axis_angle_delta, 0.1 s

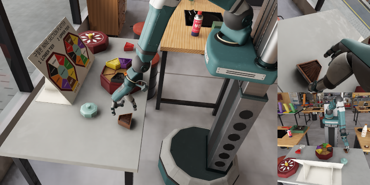R 465 312 75, -21 4 -98, 91 38 -18, 55, tips 15 -1 124, 15 95 126, 6 43 74. Base. Camera 271 964 793, 15 -73 -67, -97 -23 3

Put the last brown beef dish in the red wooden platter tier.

position: -0.2 0.4 -0.2; rotation: 0.85 -0.45 -0.27 0.4; gripper: 5.5; thumb: 0.0 0.0 0.0; index: 0.0 0.0 -0.1; middle: 0.0 0.0 0.0
base: 0.0 0.0 0.0
